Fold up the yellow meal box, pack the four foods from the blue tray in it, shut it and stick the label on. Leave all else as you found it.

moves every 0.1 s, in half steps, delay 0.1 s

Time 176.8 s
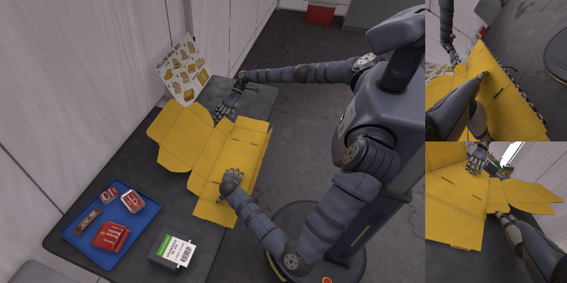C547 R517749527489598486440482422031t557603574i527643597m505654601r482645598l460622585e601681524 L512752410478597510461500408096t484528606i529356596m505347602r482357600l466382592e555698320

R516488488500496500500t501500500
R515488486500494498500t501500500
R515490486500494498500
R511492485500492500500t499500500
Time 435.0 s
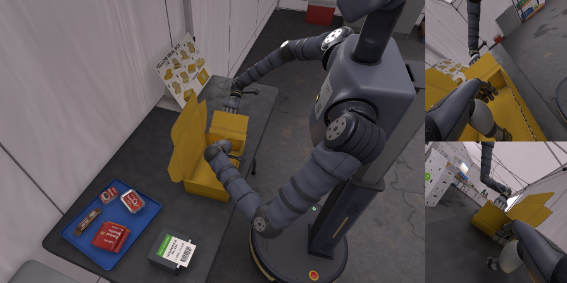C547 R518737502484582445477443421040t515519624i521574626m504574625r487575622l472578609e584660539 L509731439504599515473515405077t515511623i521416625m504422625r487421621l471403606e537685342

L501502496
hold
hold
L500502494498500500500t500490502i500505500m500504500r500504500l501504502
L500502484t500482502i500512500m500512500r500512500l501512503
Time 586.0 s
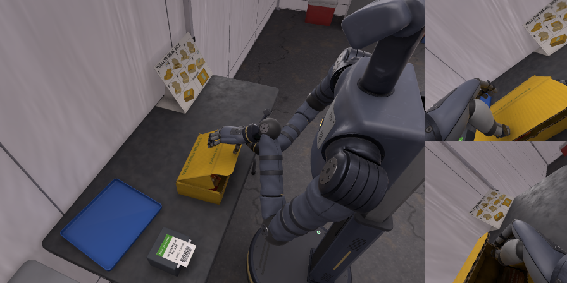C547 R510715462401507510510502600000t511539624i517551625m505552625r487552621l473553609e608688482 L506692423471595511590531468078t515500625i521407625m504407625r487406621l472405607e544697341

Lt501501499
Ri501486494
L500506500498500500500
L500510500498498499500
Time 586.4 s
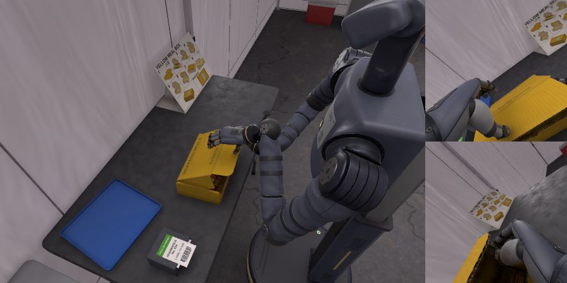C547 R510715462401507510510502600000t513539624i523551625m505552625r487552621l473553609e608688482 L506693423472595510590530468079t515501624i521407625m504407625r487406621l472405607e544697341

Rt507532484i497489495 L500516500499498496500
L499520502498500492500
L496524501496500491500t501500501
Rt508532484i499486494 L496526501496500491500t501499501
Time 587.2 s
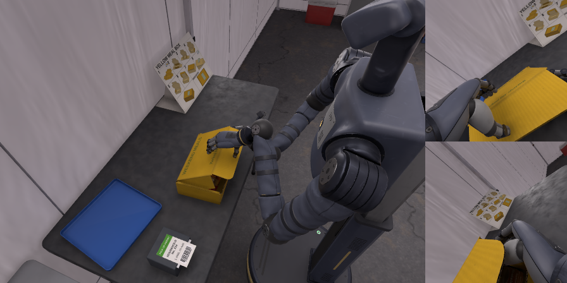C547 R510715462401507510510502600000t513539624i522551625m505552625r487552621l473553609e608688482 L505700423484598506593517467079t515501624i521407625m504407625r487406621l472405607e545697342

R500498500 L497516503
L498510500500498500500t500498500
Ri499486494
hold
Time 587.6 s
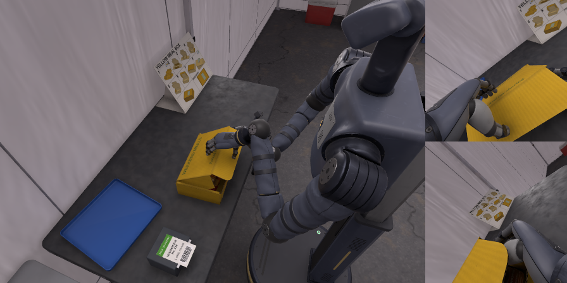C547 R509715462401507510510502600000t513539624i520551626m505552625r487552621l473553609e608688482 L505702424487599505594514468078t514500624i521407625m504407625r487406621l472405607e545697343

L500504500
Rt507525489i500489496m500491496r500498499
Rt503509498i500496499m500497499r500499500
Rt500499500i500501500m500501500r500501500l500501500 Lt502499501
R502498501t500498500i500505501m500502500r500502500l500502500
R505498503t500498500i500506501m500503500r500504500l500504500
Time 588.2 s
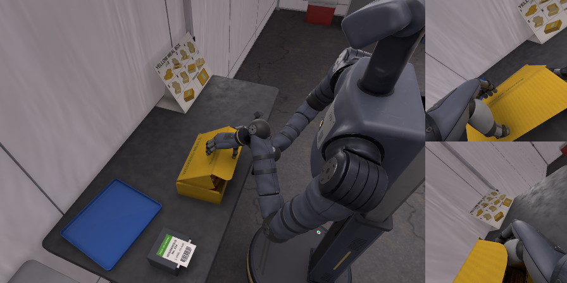C547 R510714462401506510510502600002t513536625i521552626m505553626r487553621l473554609e608688483 L505702424487599505594514468079t515500625i521407625m504407625r487406621l472405607e545697343

Rt501497499i499502499m500505499r500505500l500505500
Rt502489499i499515500m500511500r500511500l499512500
Rt503485499i500518500m499512500l500511501 Lt501496500
R498500500t503485499i501516498m499511500r500510500l500509501
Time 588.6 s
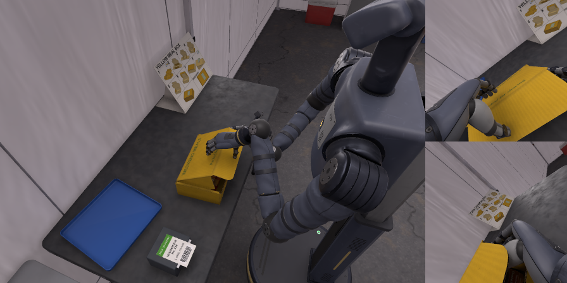C547 R510714463401506509509502600015t514530624i520558627m505561625r487561621l473563609e608688483 L505702424487599505594514468080t515502625i521407625m504407625r487406621l472405607e545697343

Rt502489499i501507499r500506501l500507500 Lt501495500
Rl499504500
L501502498t501493500i500505500m500504500r500505500l501507502
Rt501499500r500501500 L512488497501500504500m500505500
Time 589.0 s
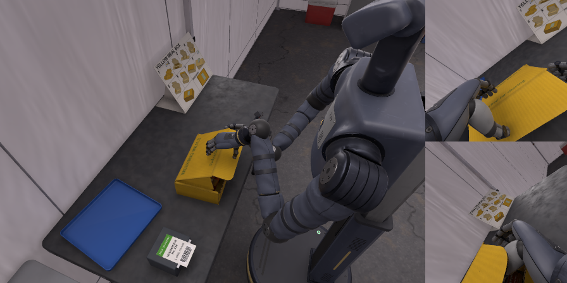C547 R510714463401506509509502600037t516517623i521569626m504569625r487569622l473571609e608687483 L505702424487599505594514468078t515501624i521408625m504407625r487407621l472407607e545697343

Rt500501501 L521472495502500508500t501493500i500505500r500505500
Rt500505501 L515464500502500510500t500494500i500504500m500505500r500504500
Rt499507501 L500464506502500510500t500495501m500501500
L490460511502500510500t500490500i500506500m500503499
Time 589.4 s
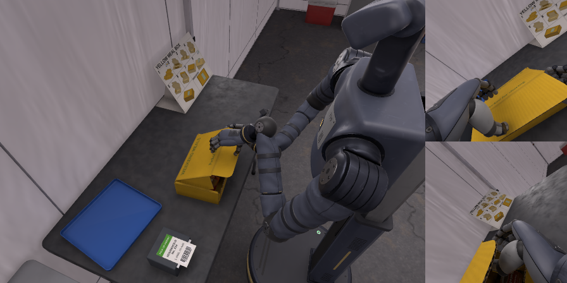C547 R510714462401506509509502600034t516521624i521569626m504569625r487570622l472572609e608687483 L507695424481598506593520468064t515492624i521414625m504413625r487413621l473412609e545696345

L486456510504500509500t500499500i500501500m500501500
L482456511505500511500t500502500
L480456511503500512500e463482516
L481460513502500510500e458480515
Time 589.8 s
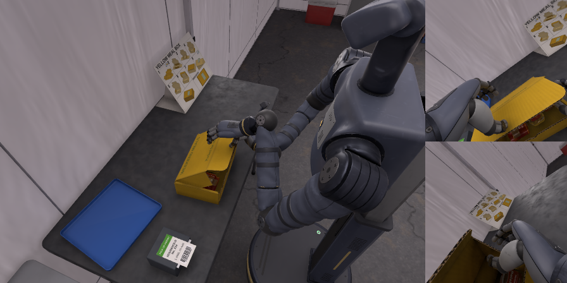C547 R510714463401507509510502600031t515524624i521569626m504569625r487570622l472572609e608687483 L504687426474596509591527469061t515490624i521415625m504414625r487414621l473412609e542695348

L480468511502500508500e460480512
L484476508e471484509
L487482505500500502500
hold
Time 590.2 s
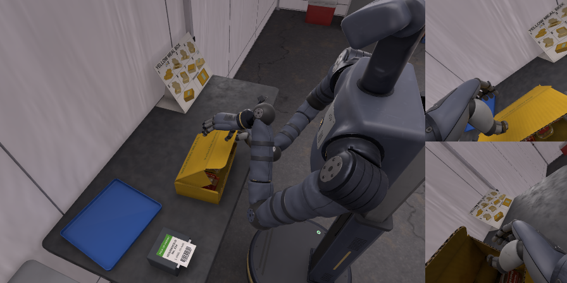C547 R510714463401507509510502600031t515524624i521569626m504569625r487570622l472572609e608688483 L500680428470595510590532469062t515492625i521415625m504414625r487414621l473412609e534691351

L499498502
hold
hold
R498502500 L504502499
R496506501502498501500 L508506498
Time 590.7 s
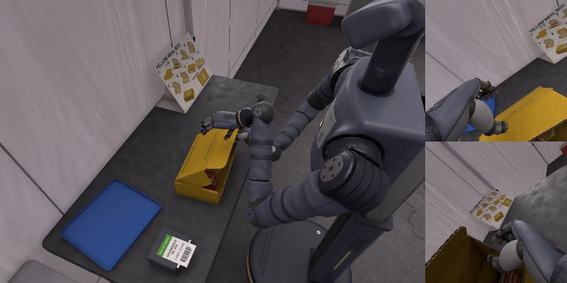C547 R510714463401507509510502600031t515524624i521569626m504569625r487570622l472572609e608687483 L499679429469595510589532469062t515492625i521415625m504414625r487414621l473412609e533690351

R494508500503498505500 L511508495
R492510500502496508500 L512510497
R490510500502496508500 L512512497
R490510500501496506500 L510510498
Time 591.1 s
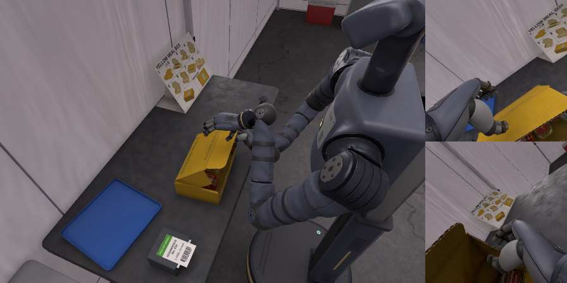C547 R509716463400503508508501600031t515524624i521569626m504569625r487570622l472572609e607688482 L501681428469595510589532469062t515492625i521415625m504414625r487414621l473412609e535691350

R492508500501498506500 L508508498
R494508500501498504500 L508506498
hold
R498500500 L501502498
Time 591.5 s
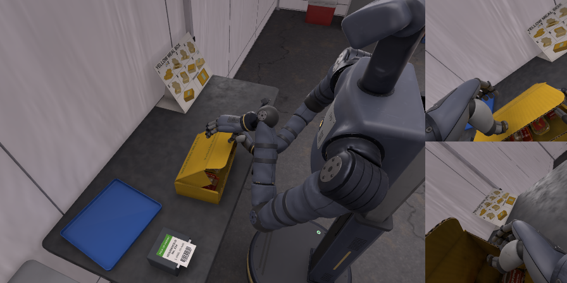C547 R507718463400499506506500600031t515524624i521569626m504569625r487570622l472572609e606689481 L503683428469595510589532469062t515492625i521415625m504414625r487414621l473412609e536692349

hold
hold
Rt500504500i500495500m500496500r500495500l500496500
Ri500494500l500495500
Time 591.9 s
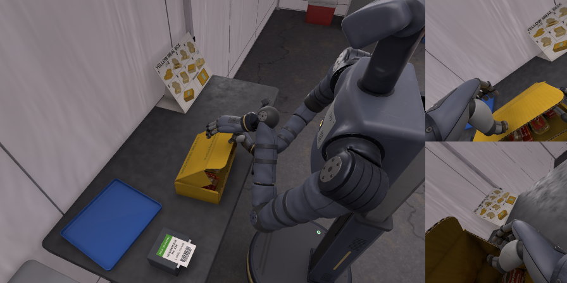C547 R506718463400499505505500600030t515524624i521569626m504569625r487570622l472572609e605689481 L503683427469595510589532469062t515492625i521415625m504414625r487414621l473412609e536692349

Rt500504500i500494500m500496500r500494500l500495500
Rt500504500i500494500m500495500r500494500l500494500
Rt500504500i500494500r500494500l500494500
Rt500504500i500494500m500495500r500494500l500494500
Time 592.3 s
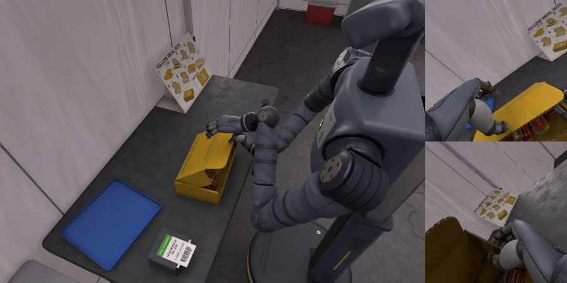C547 R506718463400499505505500600018t515529624i521561626m504564625r487562622l472564609e605689481 L503683427469595510589532469062t515492625i521415625m504414625r487414621l473412609e536692349

Rt499504500i500494500m500495500r500494500l500494500
Rt499504500i500494500m500495500r500494500l500494500
Rt500504500i500493499m500495500r500494500l500499500
Rt500505500m500495500r500495500 L500500500
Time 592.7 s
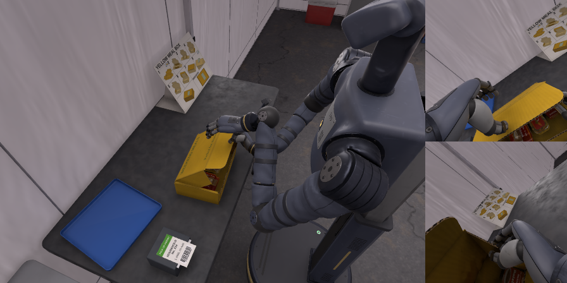C547 R507718463400499505505500600007t515534624i521554626m504558625r487555622l472558610e606689481 L503683428469595510589532469062t515492625i521415625m504414625r487414621l473412609e536692349

Rt500505500m500495500
Rt500503500i500499500m500495500
Rt501511496i499493497m500498498r501497499l500498499
Rt502522490i499486494m500496497r501495498
Rt504531484i498481491m500494495r501494497
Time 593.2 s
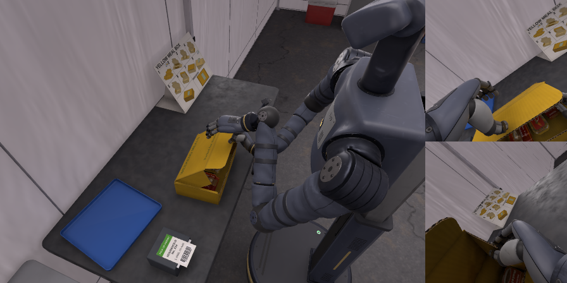C547 R507718463400499505505500600000t515537624i521552625m504553625r487551622l472559609e606689481 L503683428469595510589532469062t515492625i521415625m504414625r487414621l473412609e536692349

Rt504530485i498483492
Ri497482492m500494497
Rr501496498
Rl501499500
Rr501497499
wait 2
L504512499
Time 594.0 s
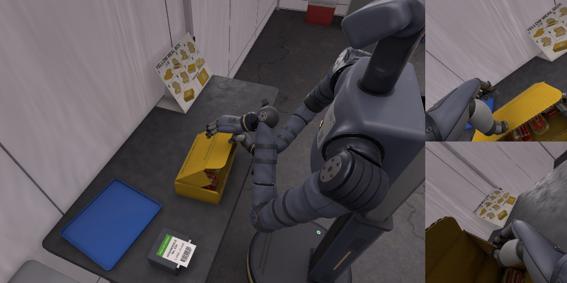C547 R506718463400499506506499600000t516538624i522551626m504552624r488550621l473558609e605689481 L503683428469595510589532469062t515492625i521415625m504414625r487414621l473412609e536692349

L505526497
Ri497481491m501495498 L503528497500500498500
L502526500
L500526502500500498500
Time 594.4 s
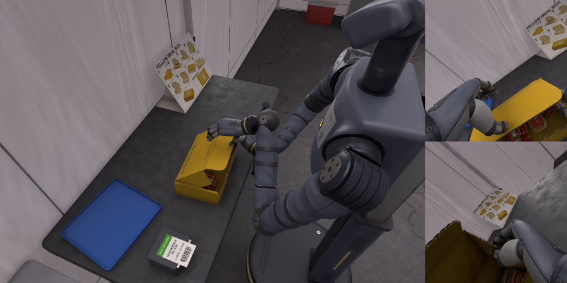C547 R507718463400499506506499600000t516538624i521551626m504552624r488550622l473558609e605689481 L504688427470595510590531469062t515492625i521415625m504414625r487414621l473412609e538693346

L498526500499500496500
L494526501
L492526500500500498500
L492526500500500498500
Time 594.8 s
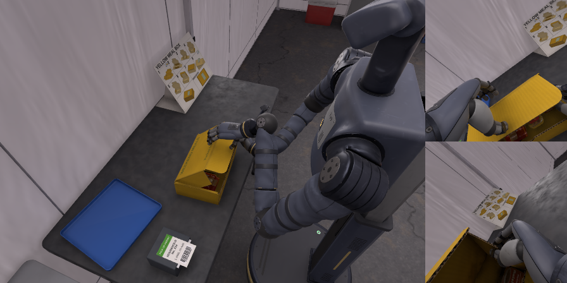C547 R507718463400499506506499600000t515538624i520551626m504552624r488550622l473558609e605689481 L504693428473596509590529468063t514493624i521415625m504414625r487414621l473412609e539694345

L490524500t501498500
L488522503
L490518502t500497500
L490514502501500504500t500496500
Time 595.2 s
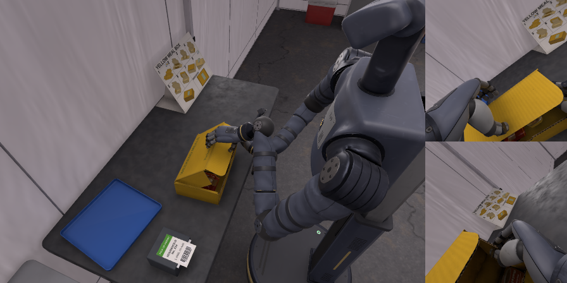C547 R507718463400499506506499600000t515538624i520551626m504552624r488550622l473558609e605689481 L502697428474596509591528468065t515494624i521415625m504414625r487414621l473412609e539694343

L492512502501500506500t501495500
Rl499498500 L494508501501500506500
Lt501494500
Lt501493500
